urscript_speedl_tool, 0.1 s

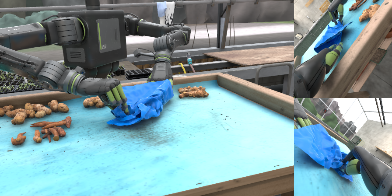R -76 255 677, 52 84 -11, 83 -54 -17, 0, tips 13 40 125, 17 50 125, 6 45 63, -10 43 56, -22 42 51. L 26 301 898, -1 100 -8, 16 8 98, 30, tips 55 -104 74, 26 -142 99, 4 -155 101, -17 -143 99, -39 -123 85. Camera 1181, -1 31 95, 100 5 0

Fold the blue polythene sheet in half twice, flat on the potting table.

speedl(in_tool([-0.005, 0.065, -0.070, 0.16, -0.04, -0.02]), a=5) # right
rq_move(255) # right
set_thumb([0.000, 0.000, 0.000]) # right
set_index([0.000, 0.000, 0.000]) # right
set_middle([0.000, 0.000, 0.000]) # right
set_ring([0.000, 0.000, 0.000]) # right
set_little([0.000, 0.000, 0.000]) # right
speedl(in_tool([0.000, 0.000, 0.000, 0.00, 0.00, 0.00]), a=5) # left
rq_move(178) # left
set_thumb([0.000, 0.000, 0.000]) # left
set_index([0.000, 0.000, 0.000]) # left
set_middle([0.000, 0.000, 0.000]) # left
set_ring([0.000, 0.000, 0.000]) # left
set_little([0.000, 0.000, 0.000]) # left
